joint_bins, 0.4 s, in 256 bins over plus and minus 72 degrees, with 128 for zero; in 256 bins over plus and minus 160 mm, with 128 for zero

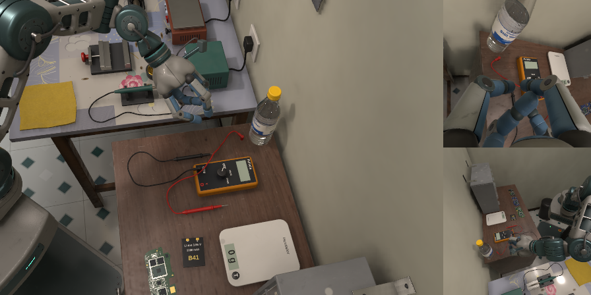R joints -97 4 43 87 60 34 139, 271 588 131, 72 0 -69, 1 -100 1, 21, tips 0 -18 157, 20 0 158, 0 22 158, 23 0 119. Torso joints 543. Camera 544 138 923, -20 44 -88, 83 54 8

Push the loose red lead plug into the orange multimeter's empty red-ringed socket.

136 126 149 106 120 125 124 33 128 128 128 128 128 128 128 128 128 128 128 123 128
